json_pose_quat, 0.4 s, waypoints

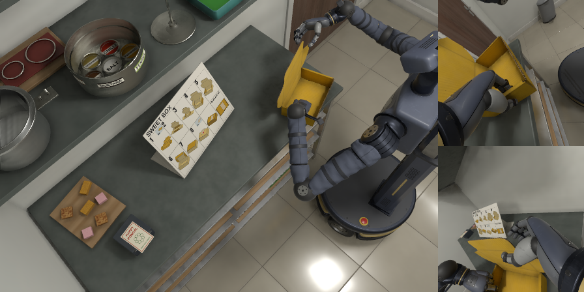R 546 -27 1091, -15 91 -38, 99 17 1, 41, tips 15 19 125, 21 75 126, 4 75 125, -12 76 122, -28 78 110. L 406 163 859, 5 1 -100, -18 98 0, 5, tips 15 -37 125, 22 -57 126, 2 -57 124, -11 -40 56, -20 -33 60. Base. Camera 43 1029 2392, 34 -31 -89, -79 -61 -9
{"right": {"position": [0.546, -0.027, 1.091], "rotation": [0.421, -0.536, -0.637, -0.361], "gripper": 0.041, "thumb": [0.015, 0.019, 0.125], "index": [0.021, 0.075, 0.126], "middle": [0.004, 0.075, 0.125], "ring": [-0.012, 0.076, 0.122], "little": [-0.028, 0.078, 0.110]}, "left": {"position": [0.406, 0.163, 0.859], "rotation": [0.024, -0.089, 0.996, 0.002], "gripper": 0.005, "thumb": [0.015, -0.037, 0.125], "index": [0.022, -0.057, 0.126], "middle": [0.002, -0.057, 0.124], "ring": [-0.011, -0.040, 0.056], "little": [-0.020, -0.033, 0.060]}, "base": [0.000, 0.000, 0.000]}

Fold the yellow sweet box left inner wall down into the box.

{"right": {"position": [0.547, -0.010, 1.085], "rotation": [0.422, -0.539, -0.639, -0.353], "gripper": 0.042, "thumb": [0.015, 0.018, 0.125]}, "left": {"position": [0.405, 0.162, 0.844], "rotation": [0.002, -0.091, 0.996, -0.001], "gripper": 0.000, "thumb": [0.020, -0.061, 0.116], "index": [0.021, -0.056, 0.126], "middle": [0.003, -0.055, 0.123], "ring": [-0.011, -0.039, 0.061], "little": [-0.018, -0.033, 0.060]}}
